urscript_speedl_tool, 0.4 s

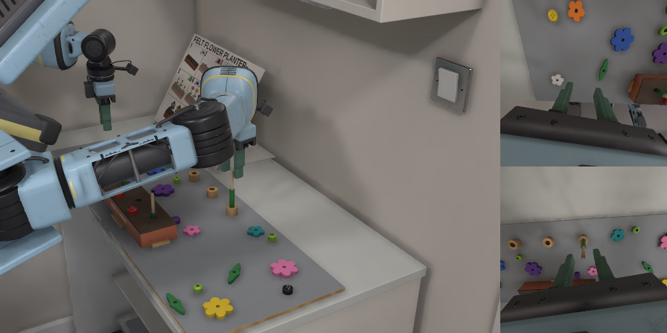R -32 656 1326, 0 100 0, 65 0 -76, 36. L -371 652 1584, 0 100 0, 35 0 -94, 40. Base. Camera 784, 1 44 90, 100 -1 0

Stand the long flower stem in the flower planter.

speedl(in_tool([0.002, 0.000, 0.089, 0.00, 0.00, 0.00]), a=5) # right
rq_move(172) # right
speedl(in_tool([0.000, 0.000, 0.000, 0.00, 0.00, 0.00]), a=5) # left
rq_move(163) # left
set_base([0.000, 0.000, 0.000])
